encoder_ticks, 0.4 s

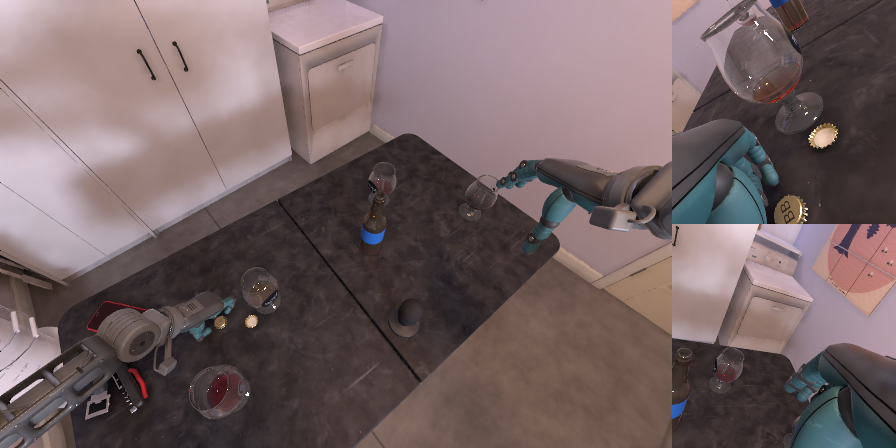R joints -5 70 36 141 67 -94 51, 405 -366 373, 14 8 -99, 96 -25 11, 96, tips 15 -12 123, 21 106 124, 4 106 125, -13 107 122. L joints 54 61 -84 102 75 -33 -13, 494 213 8, 0 0 -100, -60 80 0, 28, tips 16 -17 106, 16 -77 107, 6 -43 74, -10 -40 66. Torso joints 480. Base. Camera 229 -19 723, 55 -15 -82, -27 -96 0
1997,2840,2453,3651,2805,974,2630,96,15,-12,123,21,106,124,4,106,125,-13,107,122,2666,2737,1091,3214,2899,1673,1898,28,16,-17,106,16,-77,107,6,-43,74,-10,-40,66,480,0,0,2048

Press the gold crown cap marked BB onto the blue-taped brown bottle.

1997,2840,2453,3651,2806,974,2630,96,15,-12,123,21,106,124,4,106,125,-13,107,122,2656,2733,1087,3204,2900,1689,1883,28,16,-16,107,16,-76,107,6,-43,75,-10,-40,66,480,0,0,2048
